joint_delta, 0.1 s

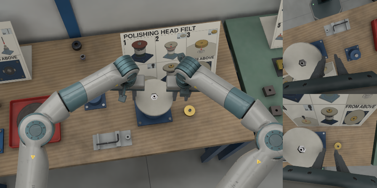R joints 126 49 -120 97 -69 86 -129, 603 -348 162, 0 -2 -100, -16 -99 2, 36. L joints 111 -7 -100 61 -67 90 -123, 637 -137 163, 0 2 -100, 15 99 2, 36. Torso joints 617. Base. Camera 185 -130 1313, 37 -5 -93, -14 -99 0

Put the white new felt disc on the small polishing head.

R510516490500504496481504 L500525503529501491504504 B500500500
